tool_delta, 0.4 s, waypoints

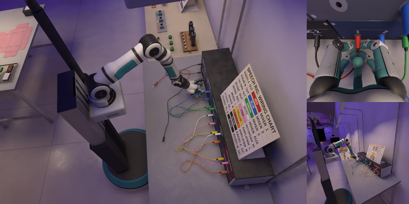R 181 1335 902, 66 75 4, -56 53 -63, 20, tips 0 -24 147, 23 -8 147, 5 7 143, 12 -17 93, -8 -2 143. Base. Camera 2225, -11 84 53, 99 13 0

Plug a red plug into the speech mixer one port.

R508488509500500500486t500500500i500500500m491491492r500500500l511504492 B500500500
